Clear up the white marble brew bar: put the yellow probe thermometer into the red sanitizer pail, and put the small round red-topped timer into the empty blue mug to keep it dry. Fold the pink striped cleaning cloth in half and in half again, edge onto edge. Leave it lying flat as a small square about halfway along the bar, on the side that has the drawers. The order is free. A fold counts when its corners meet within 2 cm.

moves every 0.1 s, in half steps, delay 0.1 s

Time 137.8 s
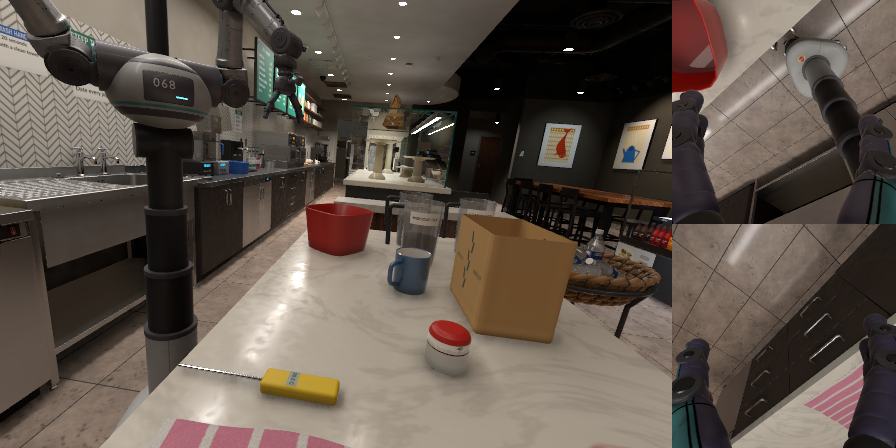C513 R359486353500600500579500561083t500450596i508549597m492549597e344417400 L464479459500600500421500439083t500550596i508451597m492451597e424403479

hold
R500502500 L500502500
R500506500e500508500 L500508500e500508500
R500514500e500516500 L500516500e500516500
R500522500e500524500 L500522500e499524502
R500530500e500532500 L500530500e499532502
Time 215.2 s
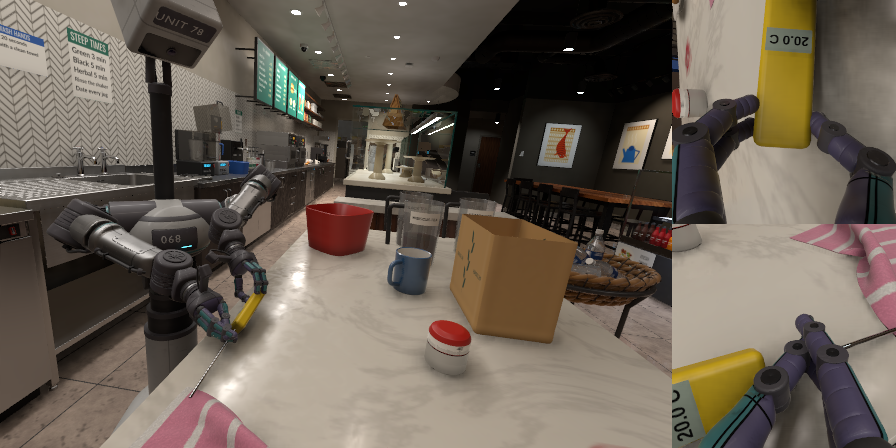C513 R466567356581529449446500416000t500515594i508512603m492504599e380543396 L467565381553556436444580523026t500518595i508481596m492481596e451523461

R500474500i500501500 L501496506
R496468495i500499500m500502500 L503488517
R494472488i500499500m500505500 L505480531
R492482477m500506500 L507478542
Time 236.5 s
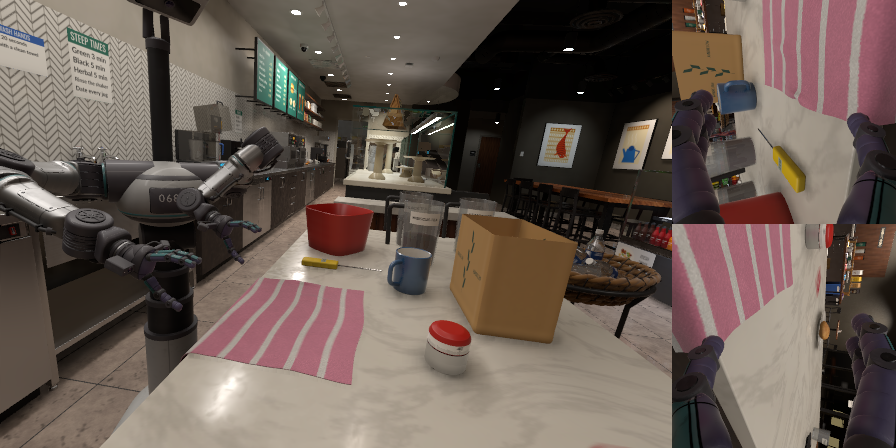C513 R443555361592536486536407495077t500456597i508544598m492544598e354521384 L452556418584545469456589511078t500544597i508456597m492456598e450500457

R483556485500494503500t500502499i500498499m500499499 L483556500499484512500i500503499m500503499
R490554490t500503499i500497499m500497499 L487554501500490507500t500496500i500502500m500501500
R495546496t500508501i500494501m500493501 L492546501t500487501i500510501m500510501
R500528500t500521501i500484502m500484502 L497528500t500501500i500501500m500501500
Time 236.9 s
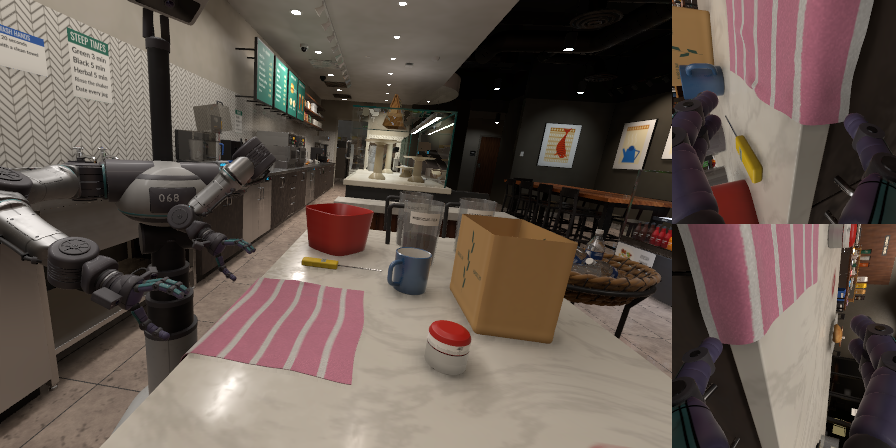C513 R441566359592537489537407495072t500459596i508541597m492542597e353528383 L450566418583550476450587506071t500540596i508459597m492458597e448506452

R500510500t500499500i500499500m500499500 Lt500499500i500502500m500502500
Rt500505500i500494500m500495500 Lt500506499i500497499m500497499
Rt500489498i500507498m500507498
Rm500505499
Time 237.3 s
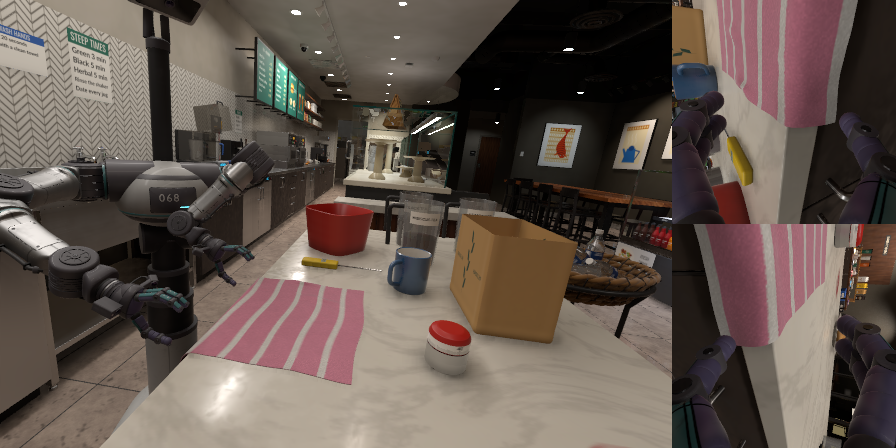C513 R441568359592537489537407495057t500466597i508534598m492535598e354531384 L449569418583550475450587506068t500540597i508461597m492461597e447509451

Ri500506499
hold
R502498501
hold
hold
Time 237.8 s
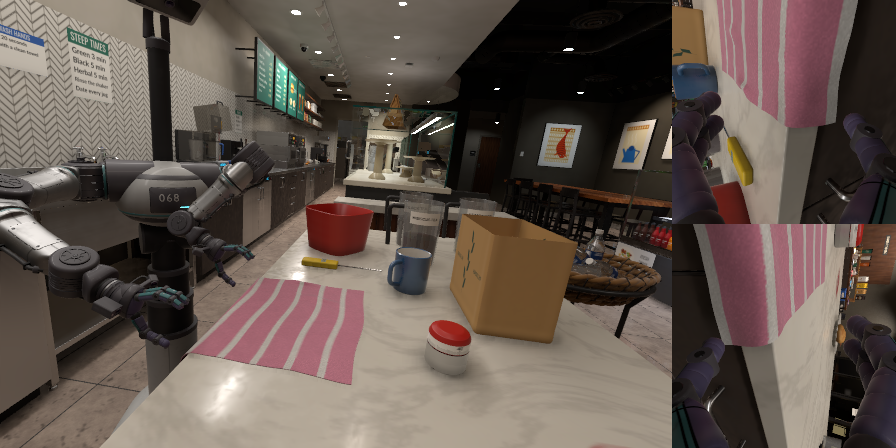C513 R441568359592537489537407495069t500459596i508540597m492540597e354531384 L449569418583550475450587507070t500541596i508460597m492460597e447509451

R499498502
hold
R500506500 L502506501
R504522501 L504518501
R508538499 L507532500
R510548500 L511544498
